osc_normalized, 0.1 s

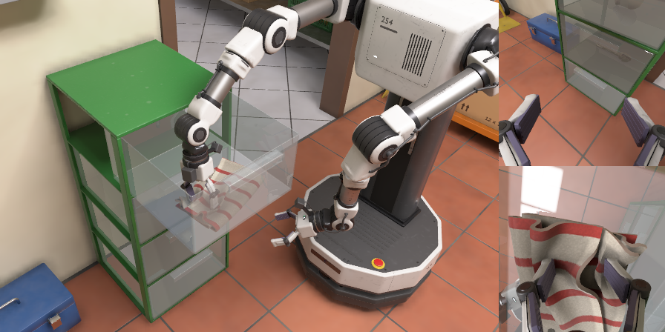R 713 -171 689, 3 17 -98, 31 -94 -15, 67. L 508 -73 499, 55 -70 -45, -79 -61 0, 96. Camera 1257 534 1580, -54 -53 -65, -72 69 4

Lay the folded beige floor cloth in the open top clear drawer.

[-0.002, 0.010, -0.005, -0.006, -0.001, -0.001, -0.50, 0.000, 0.000, 0.000, 0.000, 0.000, 0.000, -1.00]
